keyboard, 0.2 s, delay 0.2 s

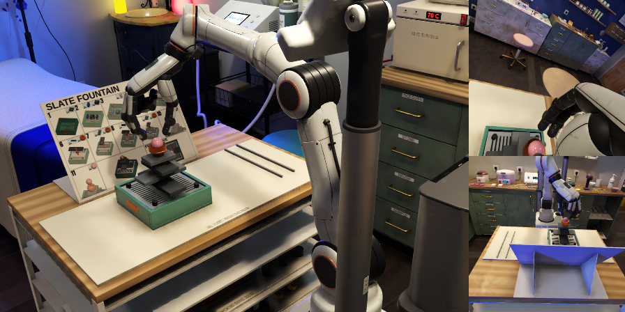R -230 510 1232, 1 100 -6, -98 0 -21, 38, tips 21 37 177, 34 96 178, 9 97 178, -14 58 93, -31 56 82. Base. Camera 740, -2 43 90, 100 5 0

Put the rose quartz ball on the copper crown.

> d12 r16 s14 x1
